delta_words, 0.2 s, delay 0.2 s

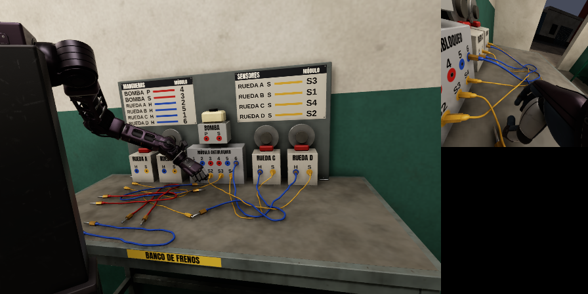R -103 360 985, 28 90 34, 76 1 -65, 13, tips 14 22 90, 14 57 92, 6 36 62, -9 34 56, -18 32 50. Base. Camera 423, -2 22 97, 100 7 0

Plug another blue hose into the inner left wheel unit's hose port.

R left 28 down 9 away 3 cw 16 open 1t500500500i500501500m500500500r500500500l500500500 B500500500
